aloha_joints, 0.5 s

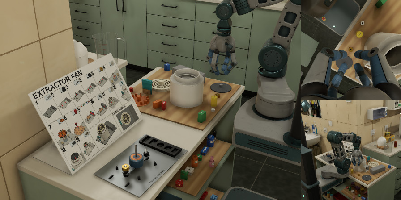R joints 69 -76 -21 138 -1 63 17, 328 -125 150, 0 1 -100, 99 -15 0, 35, tips 0 -27 157, 27 0 157, 0 27 157, -27 0 157. Torso joints 520. Base. Camera -175 1287 797, 46 -75 -47, -86 -51 -1
[1.201, -1.322, -0.370, 2.413, -0.023, 1.099, 0.296, 0.22, 0.000, -0.027, 0.157, 0.027, 0.000, 0.157, 0.000, 0.027, 0.157, -0.027, 0.000, 0.157, 0.520, 0.000, 0.000, 0.000]

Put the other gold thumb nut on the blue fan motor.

[1.328, -1.438, -0.156, 2.433, 0.000, 0.862, 0.266, 0.21, 0.000, -0.027, 0.157, 0.027, 0.000, 0.157, 0.000, 0.027, 0.157, -0.026, 0.000, 0.157, 0.520, 0.000, 0.000, 0.000]
